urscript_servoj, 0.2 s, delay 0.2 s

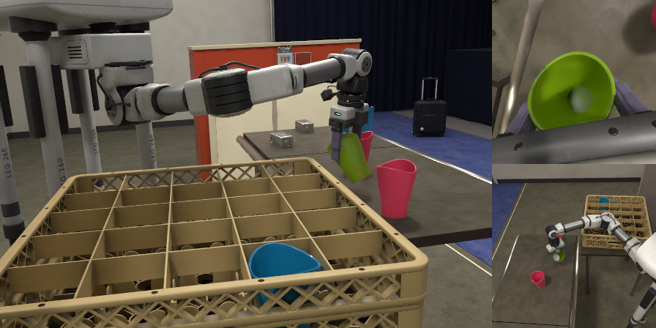R joints 15 97 -85 87 -78 96 -97, 708 282 869, -10 2 -99, 15 99 0, 83. Torso joints 530. Camera 1135 -787 1151, -55 79 -26, 83 56 -4
servoj([0.2533, 1.6855, -1.4848, 1.5255, -1.3583, 1.6711, -1.6995])
rq_move(63)
set_torso([0.530])

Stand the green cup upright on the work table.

servoj([0.1625, 1.6402, -1.4747, 1.2727, -1.1534, 1.8071, -1.8495])
rq_move(87)
set_torso([0.529])
